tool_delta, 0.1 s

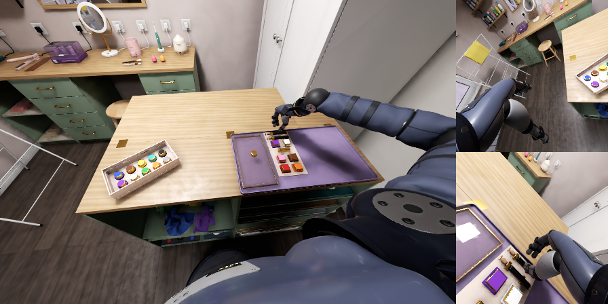R 227 476 527, -1 100 1, -36 -1 93, 17, tips 15 31 124, 24 63 125, 6 63 125, -10 40 63, -21 39 57. L -514 223 73, 0 100 0, 60 0 -80, 96, tips 15 12 123, 21 -106 124, 4 -106 125, -13 -107 122, -28 -104 102. Camera 532, 0 78 62, 100 0 0

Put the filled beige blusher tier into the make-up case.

R500497493499501478499t500500500i500500500m500500501r500500502l500501502 L500500500
